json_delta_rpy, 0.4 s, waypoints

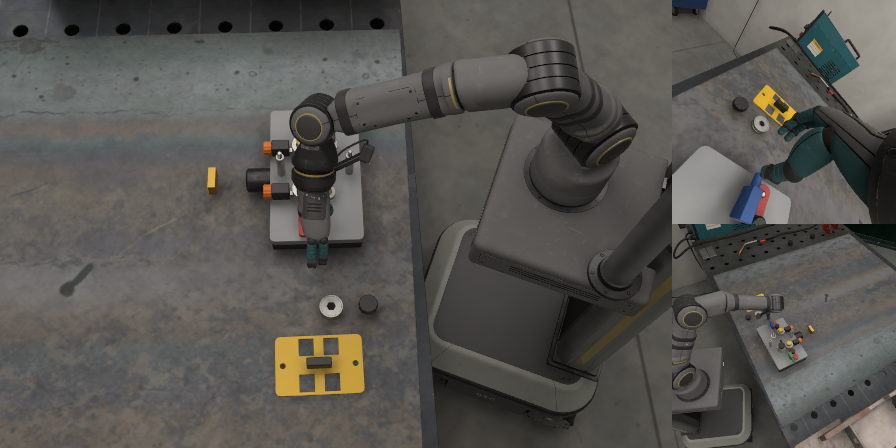R 406 312 99, 0 0 -100, -28 96 0, 47, tips 13 9 105, 20 69 105, 5 69 106. Base. Camera 216 764 1215, 14 -40 -91, -93 -36 1

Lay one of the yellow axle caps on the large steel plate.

{"arm": {"position": {"x": 62.8, "y": -89.4, "z": 24.9}, "rotation": {"roll": 0.1, "pitch": -0.1, "yaw": 4.6}, "thumb": {"thumb_x": 0.1, "thumb_y": 0.0, "thumb_z": 0.0}, "index": {"index_x": 0.0, "index_y": -0.2, "index_z": 0.1}, "middle": {"middle_x": 0.0, "middle_y": -0.2, "middle_z": 0.0}}, "base": {"forward": 0.1, "left": 0.0, "turn_left": 0.0}}
